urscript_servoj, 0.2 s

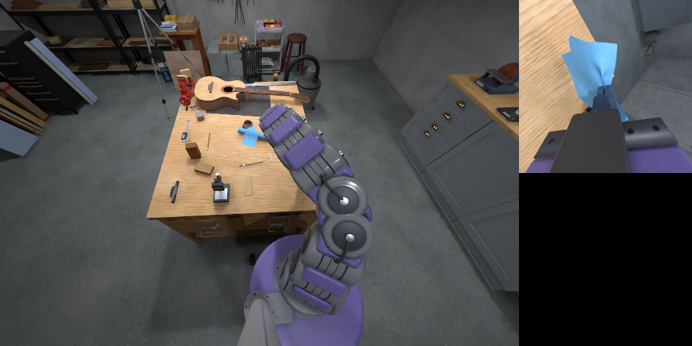R joints 29 17 -29 16 2 25 38, 531 -125 1141, -24 -58 -78, -31 -71 63, 2. Torso joints 317. Base. Head -4 58. Camera 43 137 1851, 53 -4 -85, -7 -100 0
servoj([0.5002, 0.3034, -0.5130, 0.2809, 0.0374, 0.4344, 0.6718])
rq_move(250)
set_torso([0.317])
set_base([0.000, 0.000, 0.0000])
set_head([-0.0691, 1.0124])

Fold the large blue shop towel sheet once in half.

servoj([0.5026, 0.3308, -0.5206, 0.2464, -0.0044, 0.4683, 0.7419])
rq_move(254)
set_torso([0.316])
set_base([0.000, 0.000, 0.0001])
